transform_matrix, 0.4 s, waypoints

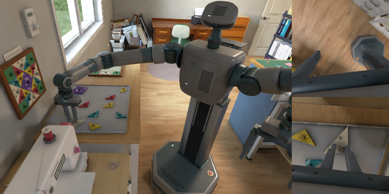R 684 -449 884, 0 -1 -100, 67 -74 0, 28. L 440 435 1118, 0 0 -100, 0 -100 0, 128. Base. Camera 954 390 1594, -60 -57 -56, -71 70 5
right matrix: 0.744 0.668 -0.003 0.684 0.668 -0.744 -0.005 -0.449 -0.006 0.002 -1.000 0.884; gripper: 0.028
left matrix: 1.000 0.001 -0.001 0.440 0.001 -1.000 -0.001 0.435 -0.001 0.001 -1.000 1.118; gripper: 0.128
base: 0.000 0.000 0.000

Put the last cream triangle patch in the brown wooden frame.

right matrix: 0.744 0.668 -0.003 0.685 0.668 -0.744 -0.005 -0.449 -0.006 0.002 -1.000 0.870
left matrix: 1.000 0.001 -0.002 0.440 0.001 -1.000 -0.001 0.435 -0.002 0.001 -1.000 1.118
